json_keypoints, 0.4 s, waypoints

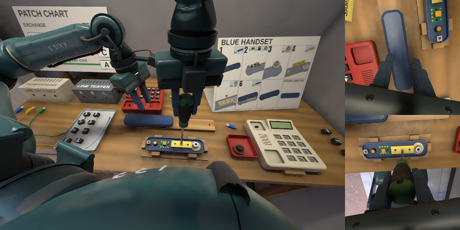R 292 68 204, -3 -2 -100, 46 -89 0, 31. L 348 224 127, -2 -24 -97, -100 9 0, 30. Base. Head 21 48. Camera 103 28 396, 63 24 -74, 35 -94 0
{"right": {"points": [295.3, 70.3, 324.2, 280.4, 90.9, 204.1, 304.1, 45.2, 204.4]}, "left": {"points": [350.3, 253.8, 243.0, 323.4, 226.6, 126.5, 373.1, 222.4, 126.7]}, "base": [0.0, 0.0, 0.000], "head": [0.360, 0.836]}

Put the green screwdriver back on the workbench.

{"right": {"points": [295.4, 69.9, 326.4, 287.7, 76.6, 206.4, 297.0, 58.7, 206.5]}, "left": {"points": [350.2, 253.5, 242.7, 323.3, 226.3, 126.3, 373.0, 222.0, 126.5]}, "base": [-0.5, 0.1, 0.000]}
